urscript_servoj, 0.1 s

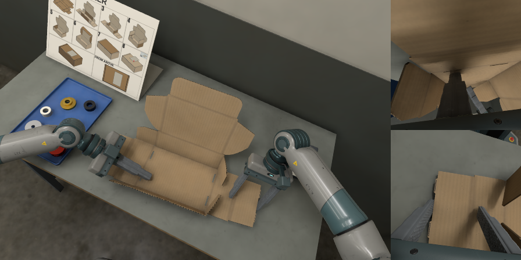R joints 73 56 -81 90 -80 99 -138, 524 -382 21, -39 14 -91, 15 98 9, 85. L joints 47 33 -65 104 -83 50 -48, 522 -56 19, -9 -86 -50, 99 -11 0, 0. Torso joints 656. Camera 266 -156 806, 51 -2 -86, 20 -97 14
servoj([1.2717, 0.9767, -1.4213, 1.5687, -1.3936, 1.7205, -2.4157]) # right
rq_move(86) # right
servoj([0.8288, 0.5743, -1.1276, 1.8119, -1.4564, 0.8764, -0.8444]) # left
rq_move(255) # left
set_torso([0.656])

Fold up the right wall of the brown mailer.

servoj([1.2715, 0.9497, -1.4211, 1.5081, -1.3539, 1.7566, -2.4439]) # right
rq_move(89) # right
servoj([0.8314, 0.5678, -1.1517, 1.7988, -1.4867, 0.8894, -0.8259]) # left
set_torso([0.655])
